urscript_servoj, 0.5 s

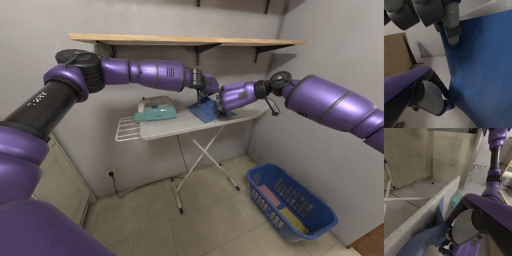R joints 103 11 -76 64 -58 47 58, 987 196 964, 68 60 -43, -70 71 -12, 0, tips 27 69 215, 29 94 218, 12 79 110, -18 75 98, -39 73 89. L joints 128 33 -118 82 44 -42 18, 1147 363 965, 64 54 -56, -70 70 -12, 0, tips 26 -67 218, 29 -91 220, 11 -79 110, -18 -75 98, -39 -73 89. Torso joints 203. Camera 203 37 1258, 78 36 -51, 41 -91 -1
servoj([1.8054, 0.1875, -1.3220, 1.1097, -1.0156, 0.8246, 1.0157]) # right
rq_move(255) # right
set_thumb([0.027, 0.069, 0.215]) # right
set_index([0.029, 0.094, 0.218]) # right
set_middle([0.012, 0.079, 0.110]) # right
set_ring([-0.018, 0.075, 0.098]) # right
set_little([-0.039, 0.073, 0.089]) # right
servoj([2.2398, 0.5776, -2.0521, 1.4263, 0.7641, -0.7343, 0.3189]) # left
rq_move(255) # left
set_thumb([0.026, -0.067, 0.218]) # left
set_index([0.029, -0.091, 0.220]) # left
set_middle([0.011, -0.079, 0.110]) # left
set_ring([-0.018, -0.075, 0.098]) # left
set_little([-0.039, -0.073, 0.089]) # left
set_torso([0.203])

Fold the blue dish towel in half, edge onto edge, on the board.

servoj([1.9349, 0.1662, -1.3636, 1.0640, -1.0744, 0.9005, 1.0244]) # right
set_thumb([0.029, 0.091, 0.207]) # right
set_index([0.033, 0.070, 0.208]) # right
set_middle([0.012, 0.079, 0.109]) # right
set_ring([-0.018, 0.076, 0.097]) # right
set_little([-0.038, 0.073, 0.089]) # right
servoj([2.2310, 0.5819, -1.9757, 1.3921, 0.6632, -0.6912, 0.4432]) # left
set_thumb([0.029, -0.099, 0.207]) # left
set_index([0.035, -0.058, 0.207]) # left
set_little([-0.038, -0.073, 0.088]) # left
